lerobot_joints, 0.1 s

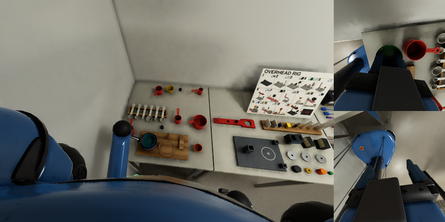R joints 0 -55 144 0 -89 0, 123 -215 54, 0 0 -100, 0 -100 0, 94. L joints 8 -21 132 -15 -105 66, 303 303 71, 5 25 -97, 98 -20 0, 36. Torso joints 716. Base. Head 12 58. Camera 97 14 808, 52 11 -85, 21 -98 0
{"right_j1.pos": -0.4, "right_j2.pos": -54.7, "right_j3.pos": 143.7, "right_j4.pos": 0.0, "right_j5.pos": -89.1, "right_j6.pos": 0.4, "right_grip.pos": 100, "left_j1.pos": 8.2, "left_j2.pos": -21.3, "left_j3.pos": 132.1, "left_j4.pos": -14.6, "left_j5.pos": -105.1, "left_j6.pos": 65.7, "left_grip.pos": 38, "t1.pos": 715.9, "forward.pos": 0.0, "left.pos": 0.0, "turn_left.pos": 0.0, "pan.pos": 12.0, "tilt.pos": 57.9}

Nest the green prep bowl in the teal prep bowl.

{"right_j1.pos": -0.4, "right_j2.pos": -54.7, "right_j3.pos": 143.7, "right_j4.pos": 0.0, "right_j5.pos": -89.1, "right_j6.pos": 0.4, "right_grip.pos": 100, "left_j1.pos": 3.6, "left_j2.pos": -19.8, "left_j3.pos": 136.4, "left_j4.pos": -14.3, "left_j5.pos": -110.7, "left_j6.pos": 62.4, "left_grip.pos": 49, "t1.pos": 715.9, "forward.pos": 0.0, "left.pos": 0.0, "turn_left.pos": 0.0, "pan.pos": 12.0, "tilt.pos": 57.9}
